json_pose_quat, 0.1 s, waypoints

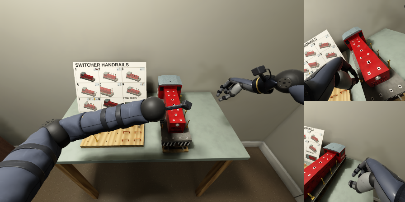R 580 -321 1013, 8 50 -86, 100 0 9, 4, tips 15 32 125, 16 60 125, 6 43 74, -10 40 66, -21 39 59. L 512 -55 934, 6 -17 -98, -100 -4 -5, 0, tips 15 -40 124, 16 -54 125, 6 -44 67, -10 -41 60, -21 -40 54. Base. Camera 135 -2 1375, 76 -2 -65, -2 -100 0
{"right": {"position": [0.580, -0.321, 1.013], "rotation": [0.152, -0.676, -0.689, -0.212], "gripper": 0.004, "thumb": [0.015, 0.032, 0.125], "index": [0.016, 0.060, 0.125], "middle": [0.006, 0.043, 0.074], "ring": [-0.010, 0.040, 0.066], "little": [-0.021, 0.039, 0.059]}, "left": {"position": [0.512, -0.055, 0.934], "rotation": [0.042, 0.717, -0.691, 0.079], "gripper": 0.000, "thumb": [0.015, -0.040, 0.124], "index": [0.016, -0.054, 0.125], "middle": [0.006, -0.044, 0.067], "ring": [-0.010, -0.041, 0.060], "little": [-0.021, -0.040, 0.054]}, "base": [0.000, 0.000, 0.000]}

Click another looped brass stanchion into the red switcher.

{"right": {"position": [0.580, -0.321, 1.012], "rotation": [0.151, -0.676, -0.689, -0.211], "gripper": 0.005, "thumb": [0.015, 0.032, 0.124], "index": [0.015, 0.060, 0.125], "middle": [0.006, 0.044, 0.074], "ring": [-0.010, 0.040, 0.067]}, "left": {"position": [0.512, -0.055, 0.931], "thumb": [0.015, -0.044, 0.123], "index": [0.017, -0.050, 0.124], "ring": [-0.010, -0.041, 0.059]}}
